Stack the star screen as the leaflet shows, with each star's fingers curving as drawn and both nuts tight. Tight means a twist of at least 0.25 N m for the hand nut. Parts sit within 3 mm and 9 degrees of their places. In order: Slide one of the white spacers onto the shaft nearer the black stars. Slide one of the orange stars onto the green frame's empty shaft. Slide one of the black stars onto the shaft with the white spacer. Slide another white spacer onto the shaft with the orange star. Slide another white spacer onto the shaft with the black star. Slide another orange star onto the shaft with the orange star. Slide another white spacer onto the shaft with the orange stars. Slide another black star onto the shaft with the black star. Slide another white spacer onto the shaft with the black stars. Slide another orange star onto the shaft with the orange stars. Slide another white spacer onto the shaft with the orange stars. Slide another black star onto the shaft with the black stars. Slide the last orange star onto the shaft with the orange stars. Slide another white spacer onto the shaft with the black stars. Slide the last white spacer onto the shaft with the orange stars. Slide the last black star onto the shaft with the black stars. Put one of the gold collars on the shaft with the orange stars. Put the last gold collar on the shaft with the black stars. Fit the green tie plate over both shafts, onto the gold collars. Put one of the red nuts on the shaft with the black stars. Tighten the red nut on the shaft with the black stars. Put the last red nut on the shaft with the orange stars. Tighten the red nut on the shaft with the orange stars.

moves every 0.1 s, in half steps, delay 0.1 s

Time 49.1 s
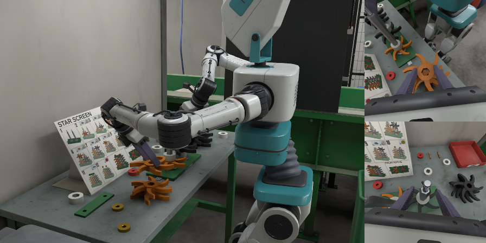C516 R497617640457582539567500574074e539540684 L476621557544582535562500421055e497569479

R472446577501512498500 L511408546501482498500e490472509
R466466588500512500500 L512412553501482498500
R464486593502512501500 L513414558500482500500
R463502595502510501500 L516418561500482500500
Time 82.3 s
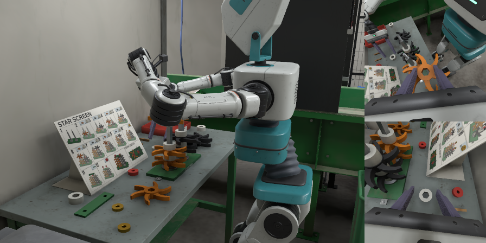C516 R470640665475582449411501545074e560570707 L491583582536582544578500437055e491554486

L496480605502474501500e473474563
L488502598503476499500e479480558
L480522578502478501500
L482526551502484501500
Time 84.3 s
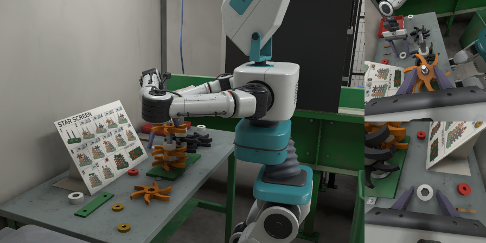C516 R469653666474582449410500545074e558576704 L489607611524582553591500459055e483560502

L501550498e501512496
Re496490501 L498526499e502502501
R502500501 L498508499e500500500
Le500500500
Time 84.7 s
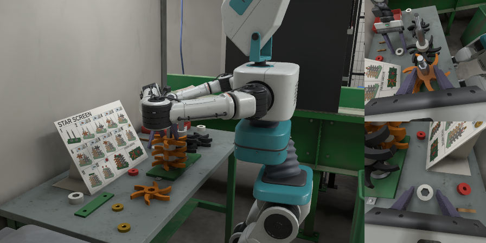C516 R469653666474582449410500545074e558575705 L489618611524582553591500459055e484564501

hold
hold
R500500500500500500460 L500502500499500502521
R500500500500500500460
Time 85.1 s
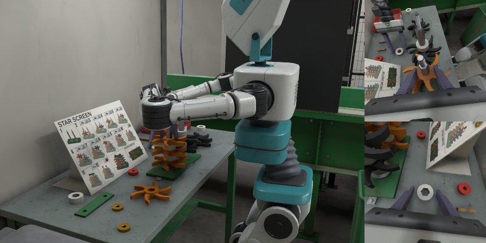C516 R469653666474582449410500545074e558575705 L489618611524582553591500459055e484564501

R498500499500500500460
hold
R500500500500500500460
R500500500500500500460
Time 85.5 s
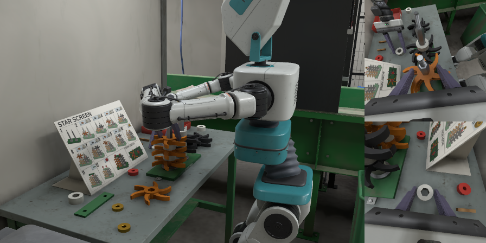C516 R469653666474582449410500545052e558575705 L489619611523582552591500459076e484564501

R500494500500500500490 L499496497
R501470496500500500490 L494484483
R503440492500500500490 L487472465
R506416483 L478474437
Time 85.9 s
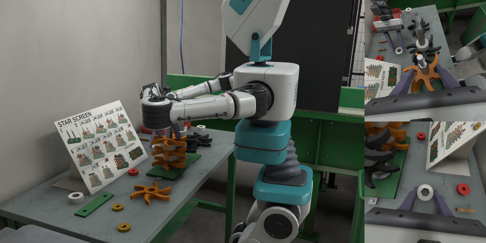C516 R469650665474582449410500545051e559574705 L488617610523582552591501459076e484563500

R508402471 L473488411
R512398462501498498500e507448509 L472502401499498497500
R514402456e504448506 L474514401
R515406452498498499500e503458503 L477524404500500500500
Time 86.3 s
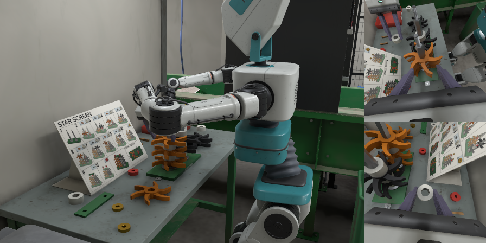C516 R471629659474582449410499544051e561564708 L483614592523582553592500460076e491563485

R517408447e502462501 L479534405
R519412443500498500500e501460498 L482546408
R519416437e498460495 L483556413
R520416433498496499500e493460491 L484564422498498499500
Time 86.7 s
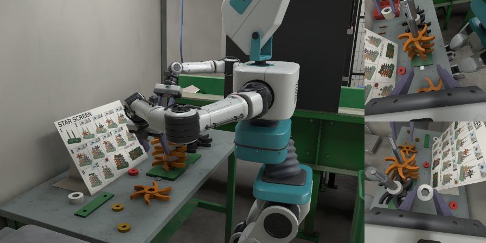C516 R475609648475582449410499544051e562554708 L478622571523582553592501460076e503564472

R522420429e490460488 L487572431
R524428423e487462484 L489570449
R526436418e480458478 L491560465
R528448412500498500500e477460475 L495534483
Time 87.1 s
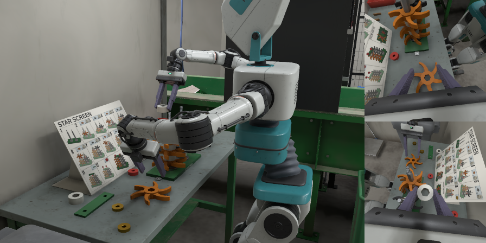C516 R480591632475582448409500543051e560545706 L475636556523582553592500461076e510566466

R529464408e477466475 L498510495
R526486418498498499500e477478477
R520502435
R512506462
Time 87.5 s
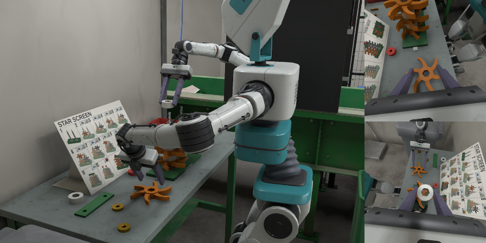C516 R486583613476582449409500542051e555537700 L474641554523582553592500461076e510567466

hold
hold
hold
R498522499
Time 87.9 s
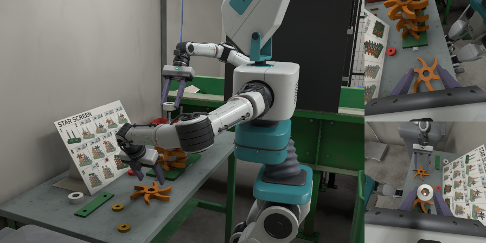C516 R487584608477582448409500541051e553537699 L474641554523582553592500461076e510567466

R498544499
R500554500
R499554502
R502542501e499510502
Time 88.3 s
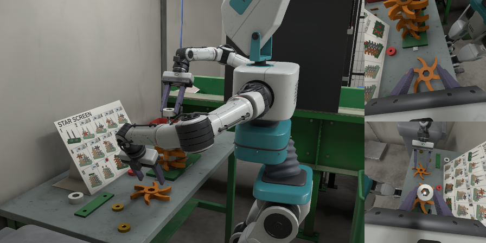C516 R487592608477582448409500541051e553541699 L474641554523582553592500461076e510567466

R500530500
R500524500
R502532501
R500540500
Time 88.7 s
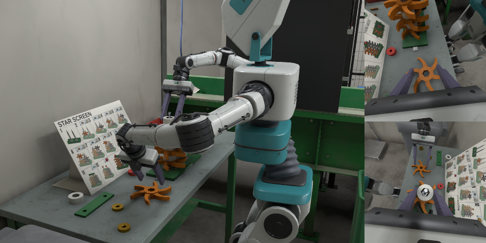C516 R487600608477582448409500541051e552543700 L474641554523582553592500461076e510567466

R500548500
R500550500
R500548500
R500536500
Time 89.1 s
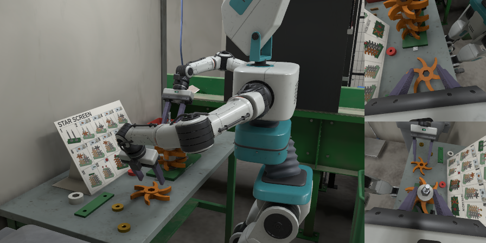C516 R487610608477582448409500541051e551548700 L474641554522582553592500461076e510567466

R500522500e498502499
hold
R500504500
hold
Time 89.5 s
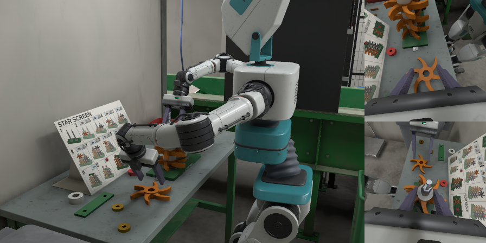C516 R487615608476582448409500541051e551550700 L474641554522582553592500461076e510567466

hold
R500504500500498500525
hold
hold
hold
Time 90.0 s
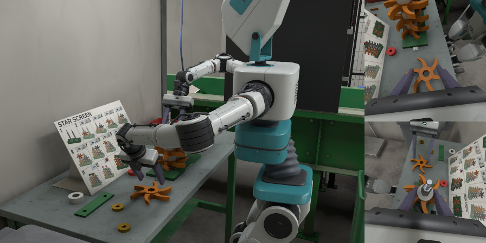C516 R487616608476582448409500541063e551550700 L474641554523582553592500461076e510567466

hold
hold
R504488508
R511470523
R521460548500498500500
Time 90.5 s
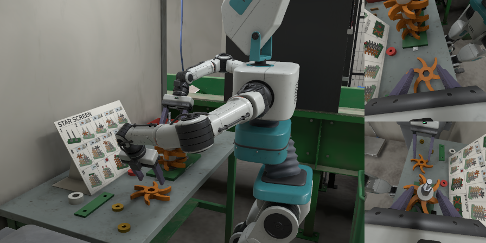C516 R487615609477582448409500541076e552550701 L474641554523582553592500461076e510567466

R533458574500494500500
R539464591500492500500e578500543
R542472596501494498500e585502542
R542478596501494498500e579508533
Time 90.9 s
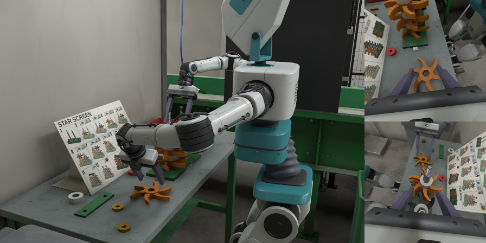C516 R494606624478582447407499538076e565549709 L474641554523582553592500461076e510567466

R541484598500492500500e581516529
R542492600500492500500e575514521
R541498602501494498500
R540506602501494498500
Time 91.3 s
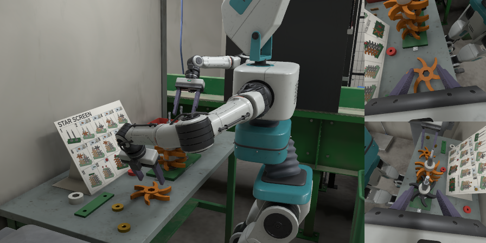C516 R503602645480582446406499533076e583552716 L474641554523582553592500461076e510567466

R538514601501492498500 L500500500
R538524599501492498500
R535534596501494498500
R532546593501494498500
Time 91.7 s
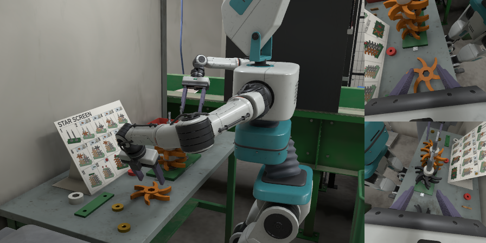C516 R512605668484582445404500528076e597556718 L474641554522582553592500461076e510567466

R531558586502494501500e524508498
R526572573502494501500
R519584558502494501500
R512590538501494498500
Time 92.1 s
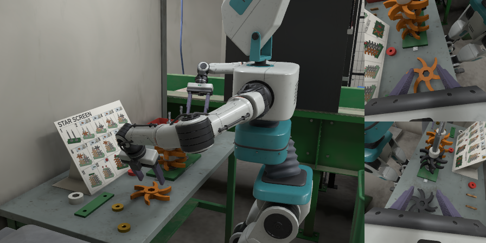C516 R518618687486582444403499523076e603559718 L474641554522582553592500461076e510567466

R502580518501496498500
R498556506502498501500
R499524502
hold
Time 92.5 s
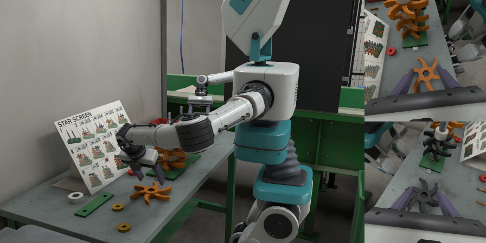C516 R520635692489581443402500520076e600563718 L474641554523582553592500461076e510567466

hold
hold
R500518500
R500536500
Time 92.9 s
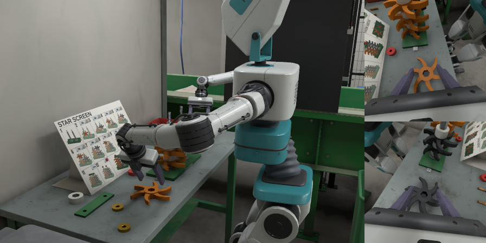C516 R520635692488582444402500520076e600563718 L474641554523582553592500461076e510567466

R500538500
R500528500
R500520500
R500512500
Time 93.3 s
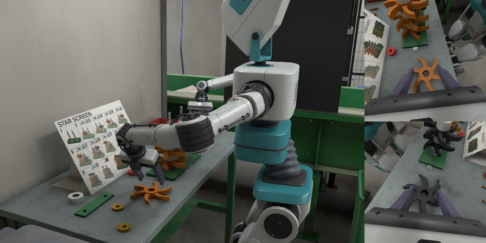C516 R520642692488582444402500520076e599565718 L474641554523582553592500461076e510567466

R500506500
hold
hold
hold
R500500500501500498460
